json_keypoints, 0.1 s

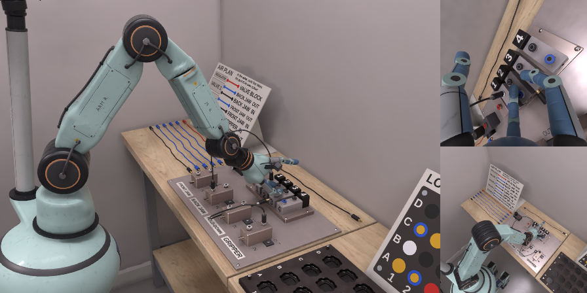R 524 -195 71, 71 -13 -69, -68 12 -72, 68, tips 0 -86 146, 19 11 147, -16 9 146. Camera -279 -1015 755, 53 73 -44, 81 -59 -2
{"arm": {"points": [438.9, -179.4, 153.2, 554.3, -200.6, 102.5, 494.5, -189.8, 38.6], "thumb": [0.0, -86.3, 145.5], "index": [18.7, 11.1, 146.7], "middle": [-15.7, 9.3, 146.1]}}

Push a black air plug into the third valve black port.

{"arm": {"points": [426.9, -180.0, 160.0, 538.8, -194.5, 101.8, 478.9, -186.7, 44.4], "index": [13.7, 7.1, 145.7], "middle": [-15.5, 9.0, 146.1]}}
